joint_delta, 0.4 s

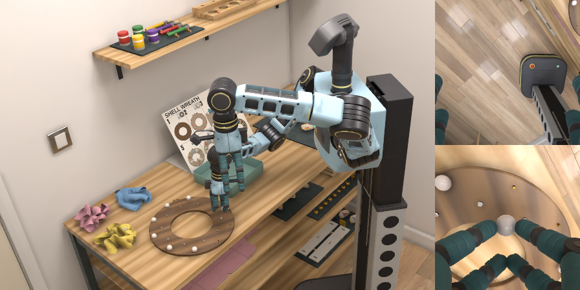R joints 36 4 -44 86 23 -104 -51, 491 -28 104, 12 1 -99, -11 99 0, 14, tips 19 -16 131, 19 14 131, -19 6 131, -19 -8 131. L joints -17 141 28 76 -43 102 -78, 452 358 524, 0 0 -100, 0 -100 0, 112, tips 19 66 131, 19 -66 131, -19 -66 131, -19 66 131. Torso joints 772. Base. Camera 505 1379 1242, -2 -85 -53, -99 9 -10

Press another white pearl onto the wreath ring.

R593344461200477647483486t500502500i500497499m500498499r500502500 L500500500500501501501500 B500500500
